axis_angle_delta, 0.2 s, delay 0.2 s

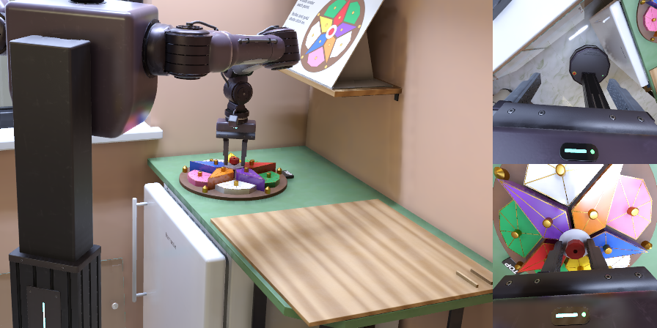R 561 -203 65, 0 0 -100, -25 97 0, 38. L 358 217 415, 0 0 -100, 0 -100 0, 110. Base. Camera -1447 -763 755, 92 24 -32, 27 -96 5

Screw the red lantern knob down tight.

right position: 0.0 0.0 -0.1; rotation: 0.00 0.00 1.00 49.7
left position: 0.0 0.0 0.0
